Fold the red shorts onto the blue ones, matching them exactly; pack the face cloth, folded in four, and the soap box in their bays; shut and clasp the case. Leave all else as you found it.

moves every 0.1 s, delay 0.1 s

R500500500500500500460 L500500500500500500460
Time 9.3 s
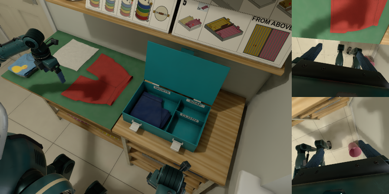C554 R519695282500600500582500443110e485636215 L393676405500600500582500443110e326654406

R499500502500498500460 L500500500501500500460
R497501506500496499460 L501501501502501500460e498496499
R494501510500493499460 L501503503503502499460e495495499
R491500514500491499467 L500504504504502499466e493495498
R488499519501488498500 L500505504505503498500e493496498
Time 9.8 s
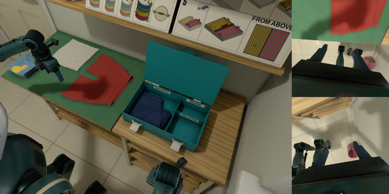C554 R517695286502600500587499451070e487638216 L393677406501600504581501441071e324652405

R487500522501485497500 L500505504506504498500e493497498
R486499524501483497500 L500505505506504498500e492496498
R485500526501483498500 L500507505507504498500e492497498
R485500525501484498500 L500507505507504498500e493499498
R484501524501484497500 L500506505507504498500
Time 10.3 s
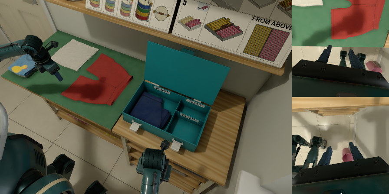C554 R509695298506600503597495478055e494647223 L393680408505599516577506436055e320650404

R484501524501484497500 L500506506507504498500
R485500525501484497500 L500506506507504499500
R485499526501483497500 L500506505506504499500
R484499526501483498500 L501505505506504498500
R484499525501483498500 L500506505507503498500
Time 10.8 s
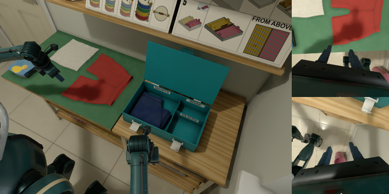C554 R501695311510599506599489508055e495633233 L393683411509596527572512432055e317652404

R485500525501484497500 L501506505507504498500
R485500526502484497500 L501506505507504498500
R484501526501483498500 L501505505507504498500
R484500525501483498500 L501505505507504498500
R484500524501484497500 L501506505507504498500
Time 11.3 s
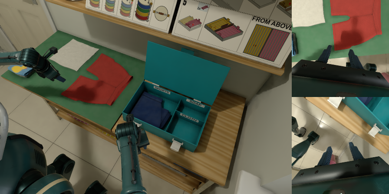C554 R492695325512599511592485537055e495623246 L394686414515591538567519429055e314654403

R484499525501484497500 L501507505507503498500
R484498526501483498500 L501506505507504498500
R484499525501483498500 L501506505506504498500
R484500524501484498500 L500505505506504498500
R485500524502484497500 L500505505507504498500
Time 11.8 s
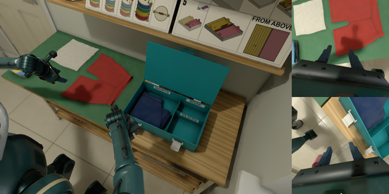C554 R484695338513598516575480563055e494618260 L394689416521585548563526427055e310657402

R485500525501483497500e501498523 L501505505507504498500
R485500526501483497500e504504525 L501505505507504499500
R485500527501484498500e506508525 L501506504507504499500
R485500524501485498500e506510521 L501505503506503498500
R487500520501487498500e503508518 L500504503505503498500
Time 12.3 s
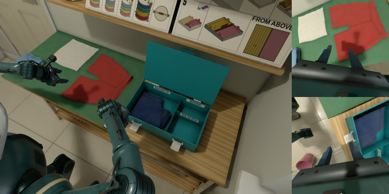C554 R475695351512597521552476582055e495619273 L395692419527578557559533426055e307659401

R490500516501490498500 L500503503504503499500
R493500512501492499500 L501503502504502499500
R496500507501495500500
R499501503500498500500
R500500500
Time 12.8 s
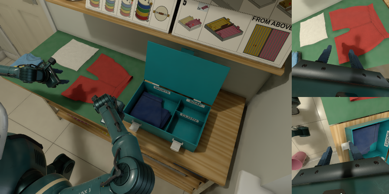C554 R472695356511597523541474587055e495620278 L395693420529575560557536427055e305660401

hold
hold
hold
hold
B503503500
B507508500
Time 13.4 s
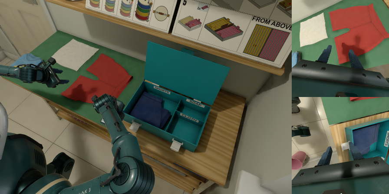C554 R472695356511597523541474587055e495620278 L395693420529574560557536427055e305660401

B513514500
B517520500
L500501501 B521525500
B525529500
B528532500
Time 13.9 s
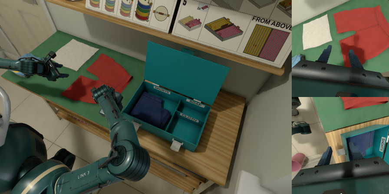C554 R468695370511597523541474587055e491620292 L391693434530574560557536427055e302660415

B530534500
B532536500
B533537500
B533537500
B532536500
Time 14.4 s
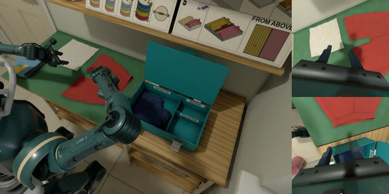C554 R462695395511597523541474587055e485620317 L385693459529575560557536426055e296660440

R500500500 B530534500
B527532500
B524529500
B521524500
B518519500
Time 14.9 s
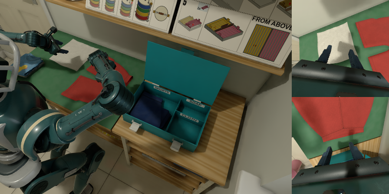C554 R457695416512597523541474587055e480620338 L380693480530575560557536426055e290660461

B513514500
B508509500
hold
hold
R501500500500500500487 L501500500500500500487
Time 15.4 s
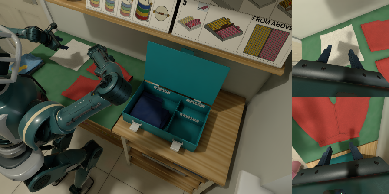C554 R456695422511597523541474587055e478620343 L379693485529575560557536426055e289660466

R501501502 L503502501499502501500
R503503504499500501500 L507504502498504503500
R505504506498500501500 L511505502497506505500
R507505508498500501500 L515507503497508507500
R509506511498500501500 L518509505496510508500
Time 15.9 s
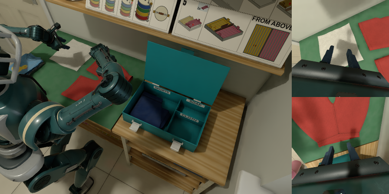C554 R458697424510597521542477588042e479621346 L383695486529579554549537421042e293660468

R510507512497501502500 L521510505495511509500
R510508512497501502500 L522510505495512510500
R510508513497500501500 L522511505495512510500
R511508513497500501500e502511514 L522510505495512510500
R511508514497500502500e506518514 L521510504494512510500
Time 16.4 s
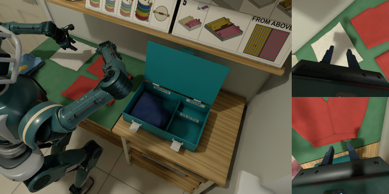C554 R463700430508598516543482589042e478624352 L393701489525587542526536410042e303660471

R511509514497500502500e508525513 L521509504494512510500
R510509514497500501500e508528513 L521509505495512510500
R510508512498501501500e507527511 L521510505495512509500
R506505507499501501500e504516506 L520509505495511508500
R502502502 L512506503497507506500
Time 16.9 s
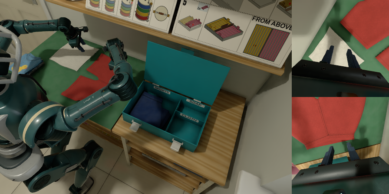C554 R468705437505599510544489589042e482638359 L405706492515595526498527404042e322659473

L504501501
L500499500
hold
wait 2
L500500501
L500500502
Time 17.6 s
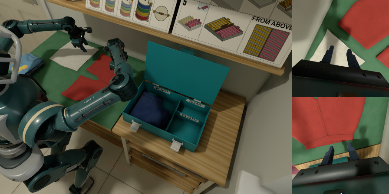C554 R468705437505599511544488589042e482638359 L406706492514596525495526404042e324659473

hold
hold
hold
R500498495
R500496488e502492489
R501495480e502487481
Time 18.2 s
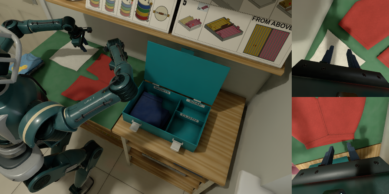C554 R468704436505599511544488589042e482637359 L406706493514596525495526404042e324659473

R501494475501500500500
R500492469
R501489465501500499500
R501488463
R501488462e501492461
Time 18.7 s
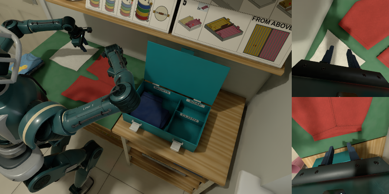C554 R469699418506599513544486589042e486632340 L406706493514596525495526404042e324659473

R501488463501500500500e500493461
R501488464e501500460
R501489463500500499500e501507460
R502491462500500499500
R502490462
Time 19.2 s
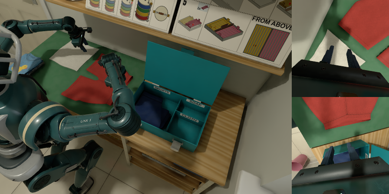C554 R469693399507599515544484588042e486634318 L406707493514596525495526404042e324659473

R502489463500500500500
R502490467500500500500
R502491473500500499500
R502493480
R502495486500500500500
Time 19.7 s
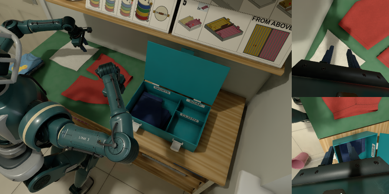C554 R470688383508598516544482588042e484643302 L406706493514596525495526404042e324659473

R501498492
R500499497
hold
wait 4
R500500501
hold
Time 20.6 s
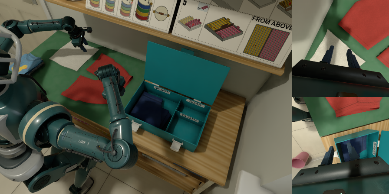C554 R471688381508598516544482588042e484645300 L406706493514596525495526404042e324659473

hold
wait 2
R501500499
R503500498500501500500
R504500497500502500500
R505500497501503500500
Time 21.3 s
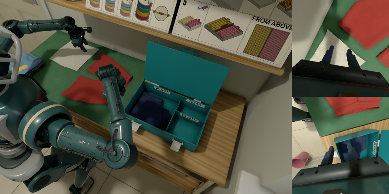C554 R472688380508598516545482588042e484645299 L406706493514596525495526404042e324659473

R506500496501504501500e498503493
R507500494501505501500e497503492
R507500494501506501500e497505491
R508501493502506501500e496507490
R508502493502506502500e496509490
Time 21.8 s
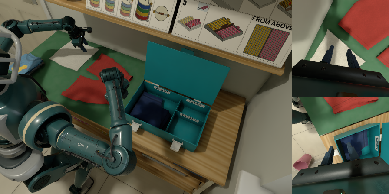C554 R475688377507598518553481583042e483648295 L406707493514596525495526404042e324659473

R508502493502506503500e497511490
R507504493502507503500e497513491
R507504494502507503500e497513492
R505505496502506504500e498515493
R504505498503505505500e499518495
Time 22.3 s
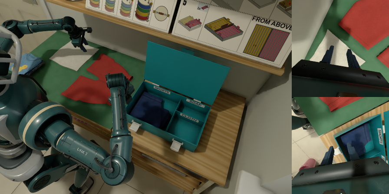C554 R479690374504598521564482575042e481655290 L406707493514596525495526404042e324660473

R503507499503505505500
R501508502503504505500
R499508505503503505500e502520503 Le499500500
R497507507503502505500e503521506
R495506511503501505500e505521510
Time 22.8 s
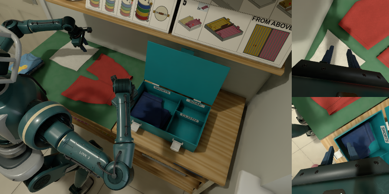C554 R479693376496596527570484570042e482666291 L406706493514596525495526404042e324659473

R493508513502499505500e506519513
R491505515502498504500e507517516
R490504517502497504500e507515518 Le499497500
R489503519501496503500e508512521
R488502520501496502500e508508523
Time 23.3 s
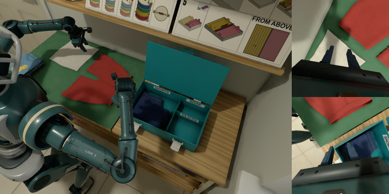C554 R474696384487595529568487572042e485675300 L407706493514596525495526404042e324659473

R487501520500495501500e509505524
R487499520500494500500e509501525
R487497519499494498500e508498526
R487497518499494497500e507495526
R487497517499494497500e506492525
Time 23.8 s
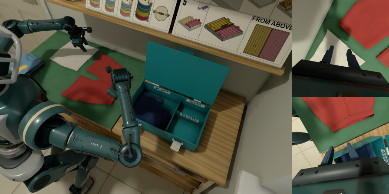C554 R467695394486595527560487579042e490675313 L407706493514596525495526404042e324659473

R489496516498494496500e506490525
R491495514498495495500e505487524
R492495512498495494500e504486521
R493495511498496494500e503485520
R494495510498497493500e502484519
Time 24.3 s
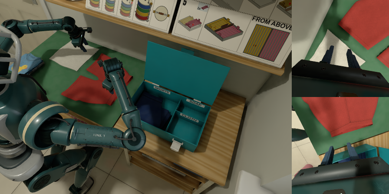C554 R462693402493597522551485585042e492668325 L406706493514596525495526404042e324659473

R495496508497497493500e502484517
R497495506497497494500e501484514
R498496505498498495500e500486511 Le501500500
R499496504499498495500e499487509
R499497504499498495500e500489507
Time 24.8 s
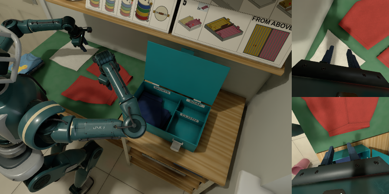C554 R461691405503598517545483587042e492661332 L406707493514596525495526404042e324659473

R500497503499499496500e499491507
R500498502499500497500e499492505
R500499501499500498500
hold
hold
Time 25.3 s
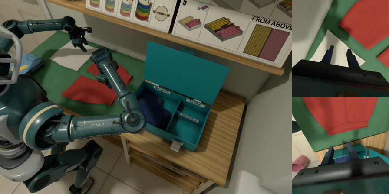C554 R461690406508598516544482588042e492657335 L406706493514596525495526404042e324659473

hold
R502503504
R503505509499500500500 L501501500
R505508516498500501500 L503502501499501501500
R507510521 L504503501499502502500
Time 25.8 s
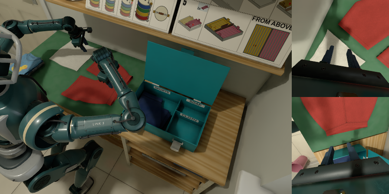C554 R462692410507599515544484588042e492658338 L407707493513596525494526404042e325659473

R508512525498500501500 L504503501499503502500
R509513529498500501500 L505503501499503501500
R510515531498500501500 L505503502498502501500
R511516532498500501500 L505503501498503502500
R511515531498500501500 L505503501499503502500
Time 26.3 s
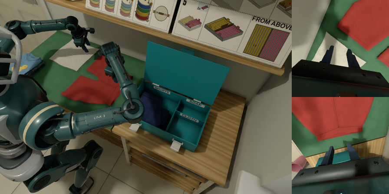C554 R467699425505599510544489589042e490661351 L409708493511597521489523403042e329660472

R510515531498500501500e492501526 L505504500499503502500
R510514532498500501500 L505504501498502502500
R511514531498500501500 L506505502498503502500
R511518526498500501500 L513511503496507503500
R510521521498500501500 L520515505494510504500
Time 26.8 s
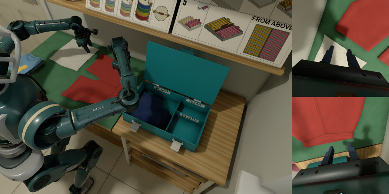C554 R472707441503600505544494589042e484663365 L413711494509598517481518404042e335661471

R510524518498500501500 L525518507493512505500
R509524517498500501500 L524518509493512506500
R508521515498500501500 L522515507494511505500
R507518512 L519513505495509504500
R505513509499500500500 L515510504496507503500
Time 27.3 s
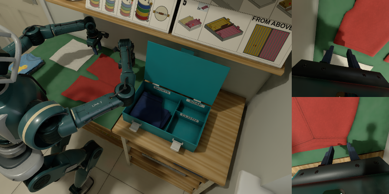C554 R477719449500600501544499590042e479668373 L425720498501600503461503408042e357665464

R503510507 L511506503497505502500
L505503502
R500501501500500500500 L501501501500501500500
hold
hold
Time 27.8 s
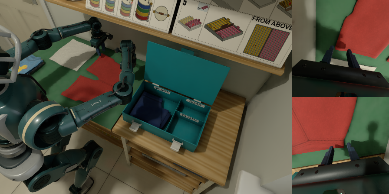C554 R477721451500600500544500590042e477669376 L428722499500600500456500410042e364665459

R500502500 L501501500
R500504500 L501503500
R501507500 L501506500
R501508500 L500507500
R500509500 L501508500
R500509500 L501508501
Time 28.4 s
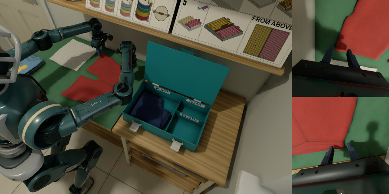C554 R477724451500600500544500590042e477670376 L428724499500600500456500410042e365667459

R500508500 L501507500
R500506500 L501504500
L501502500
hold
hold
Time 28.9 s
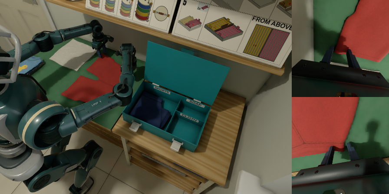C554 R477727451500600500544500590042e477672376 L429727499500600500456500410042e366668458

hold
R500500500
R500502500 L499502500
R500503500 L499503500
R500504500 L500504500
R500504500 L501504500
R500504500 L500504500
